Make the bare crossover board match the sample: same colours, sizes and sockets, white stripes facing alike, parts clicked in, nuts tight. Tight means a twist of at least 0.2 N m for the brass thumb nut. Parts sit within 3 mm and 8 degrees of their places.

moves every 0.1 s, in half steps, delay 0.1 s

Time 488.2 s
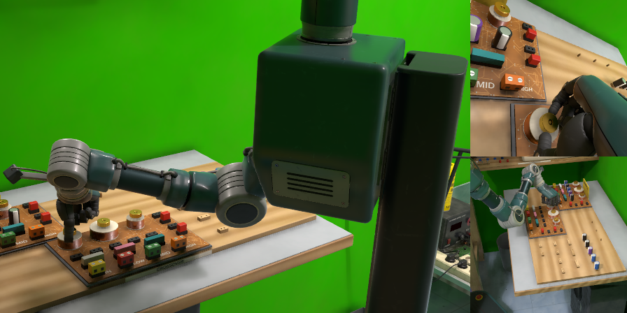C521 R424665563500600500489500599014t517525606i518564608m506543574r490540566l479539560e507635553

R501500496500492500500t502515495i503486493
R501498498500492500500t501514495i503485493m500500497r500500497l501501497
R501498498502494501500t501516494i503483492m500500497r500500497l501500497
Rt501517492i503482490m500500497
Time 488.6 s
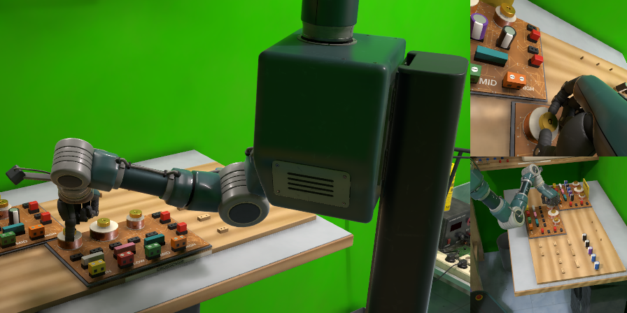C521 R424665563500600500484500599010t518528606i518564608m506543570r490540562l479539556e508635555

Rm500500497r500500497l500500498
Rm500500497l500500498
Rm500500497r500501497l500500498
Rt500513495i502485493l500500499
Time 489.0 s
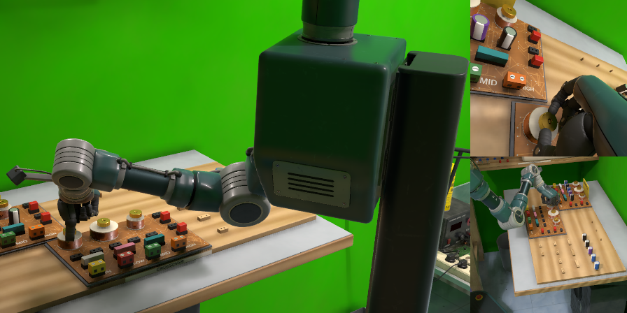C521 R424665563500600501483499599010t518529606i518564608m506543566r490540559l479539554e508635555

R499500497500504500500t500504498i501495498m500500501r500500501
R499500497500508500500t500499500i500501500m500500502l500500501
R499500497500510500500t500498500
R499498497500510500500t500497501i499502500
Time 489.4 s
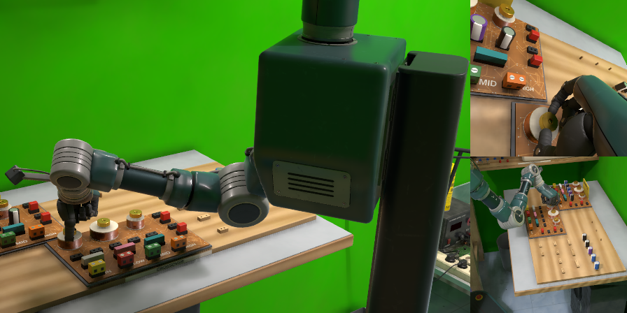C521 R424665563500600501486499599011t518528606i518565608m506543567r491540560l479539553e508635554

R501498498500510500500t500497501i499502500
R501498498500510500500t500494501i499507500m500500501r500500501l500500501
Rt499495499i499506499m500500504r500500503l500500503
Rt499497499m500500505r500501503l500500503
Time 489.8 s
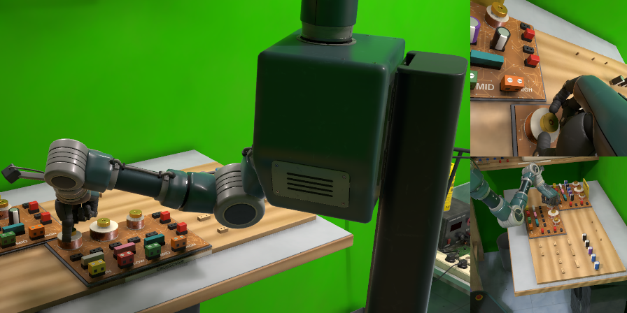C521 R424664563500600500493500600019t518523608i517570608m506543568r491540560l479539554e506635553

Rm500500505r499501503l500500503
Rr499500503
Rt500503500i500497500m500500502r500500503l500500503
R503500497t500505500i500495500
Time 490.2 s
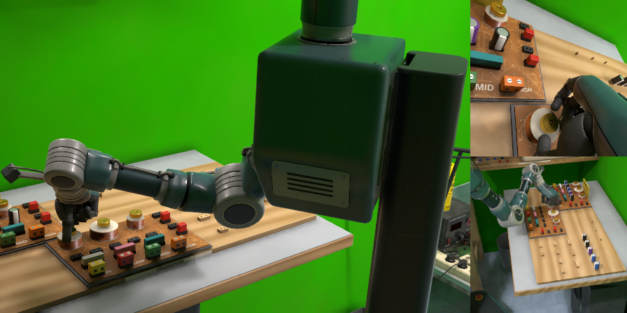C521 R424664563500600500493500600022t517521606i517572607m506543573r490540564l478539558e506635552

R504502499500498500500
Ri500495500
R503500499500496500500t500502500i500495500
R501498496500496500500t500497500i501495500
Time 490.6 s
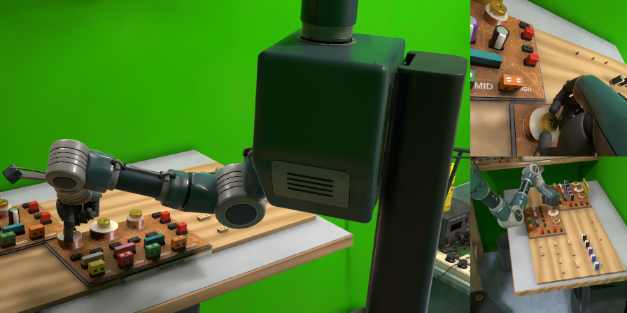C521 R424665563500600500492500600014t517526607i517566608m506543574r490540566l478539560e507635553

R501498496500496500500i501495500
R501498496500496500500t500503499i500497499l501500499
R501498496500494500500t501512496i502491495m500500498r500500498l501500498
R499498496500492500500t502518493i503485491m500500497r500500497l501500497
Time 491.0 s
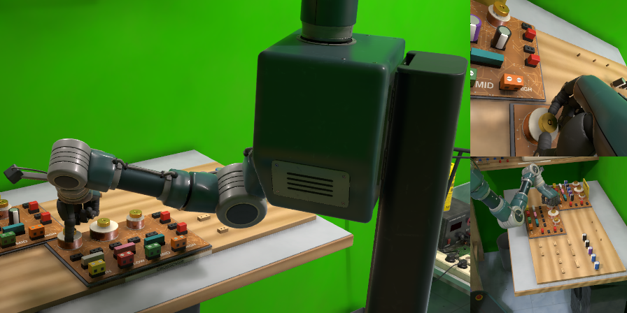C521 R424665563500600500489500599013t517526606i518563608m506543574r490540566l479539559e507635553

R499498496500492500500t502517493i503484490m500500497
R499498497502492501500t502518493i503482490m500500497r500500497l501500497
R501498498502494501500m500500497r500500497
Rm500500497l500500498
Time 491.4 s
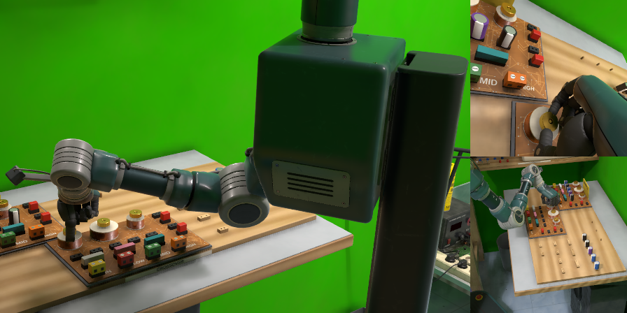C521 R424665563500600500484500599009t517529606i518563608m507543570r491540562l479539556e508635554

Rm500500497r500500497l500500498
hold
Rm500500497r499500497l500501498
Rt501513495i502485493r500500498
R497498497500496500500t500504498i500495498m500500501r500500501l501500500
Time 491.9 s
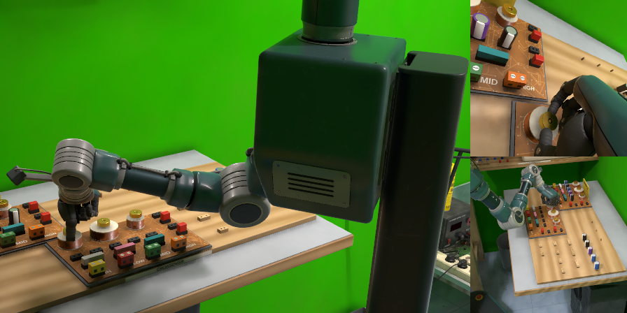C521 R424665563500600500483500599009t517529606i519564608m507543566r490540559l479540553e508636554

R495498496500492500500t500499500i500501500l500499501
R496498494502490501500t500498500
R499498497502490501500t500497500i500501500e504496514
R501498498500488500500t500497500i500502500
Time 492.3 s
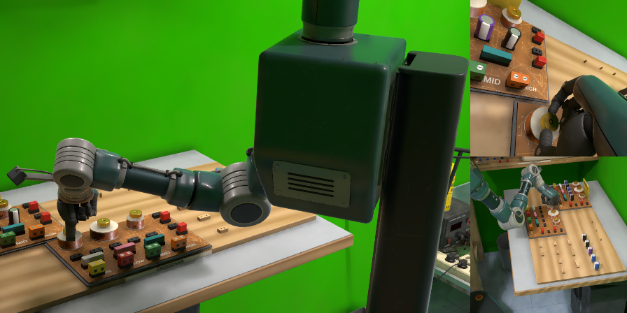C521 R424665562500600500479500598011t517528607i518565609m507543567r491540560l479539554e509635555

R501498498500484500500t500495500i500506499m500500501r500500501l501500501
R501498496500468500500t500494500i499507499m500500504r500500503l501500502
R503500499500450500500t500497500m500500505r500500504l500500502
R502500501500436500500t500499500m500500505
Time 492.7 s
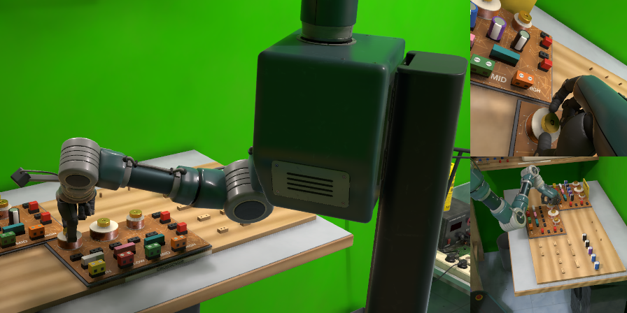C521 R423664562500600500465500594019t517523607i518571608m507543568r491540561l479539555e511635559

R502500501500430500500i499500500r499500503l500500502e545484561
R501498498500428500500m500500502
R501498498500428500500r500500502l500500502
R499498497499438502500l500500502
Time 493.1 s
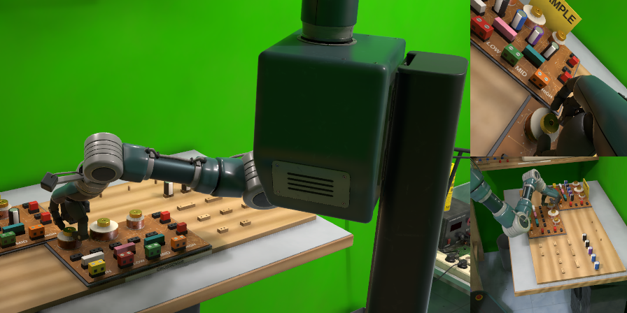C521 R423665563500600501426500568021t517522607i517573608m507543573r490540565l479539557e520632570

R501498498499452502500
R501500496500472500500l500500502
hold
hold
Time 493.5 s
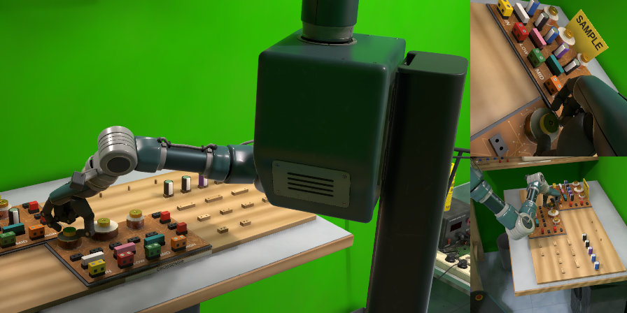C521 R423664563500600501408500538021t517522607i517572608m507543574r490540566l479539559e525628578

R501498498
Rt500503500i500497500
R502498501t500505500i500495500
R504498501500502500500i500495500
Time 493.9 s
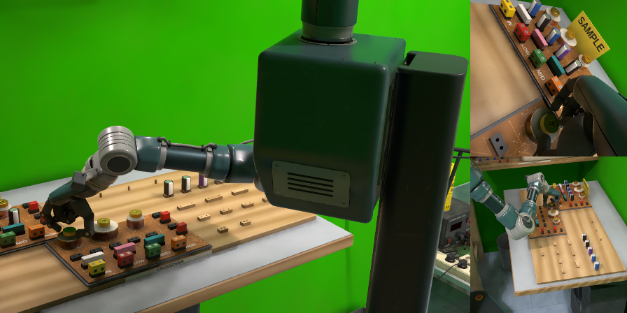C521 R423664563500600501407500538019t517523607i517571608m507543574r490540566l478539560e525628578

Ri501495500
R503500499500504500500i501495500
Rt501502500i501495500
R501500498500504500500t500498500i500499500
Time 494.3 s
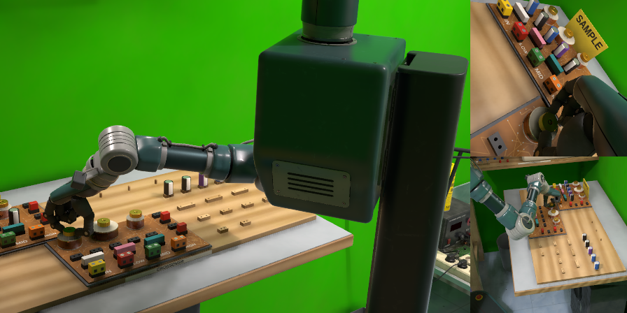C521 R423664563500600501408500539013t517526607i518565608m507543574r490540566l478539560e525628578

R501500498500506500500t501505498i501494497m500500499r500500499l501500499
R501500496500506500500t501512495i502488493m500500497r500500497l501500497
R503500497500506500500t502518492i503484490
R503498497500510500500i503484491m500500497r500500497l501500497
